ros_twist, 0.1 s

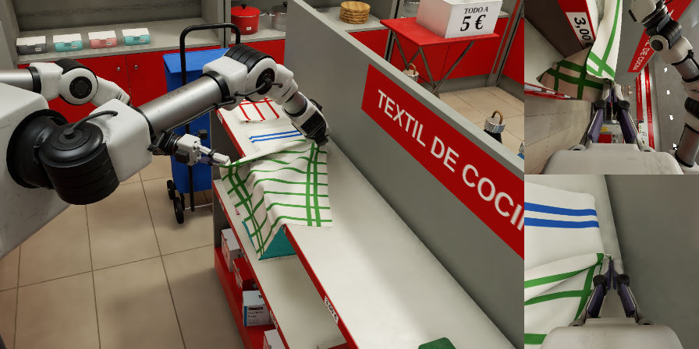R 830 -414 938, 75 0 -66, 47 -71 53, 2. L 597 -206 925, -1 -100 -3, -3 -3 100, 2. Camera -372 -755 1686, 74 33 -59, 43 -90 3

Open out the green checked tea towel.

right_twist: {linear: {x: 0.077, y: 0.038, z: -0.013}, angular: {x: 0.07, y: -0.20, z: -0.08}}
right_gripper: {position: 0.001}
left_twist: {linear: {x: 0.070, y: -0.001, z: -0.003}, angular: {x: 0.03, y: -0.20, z: 0.14}}
left_gripper: {position: 0.000}
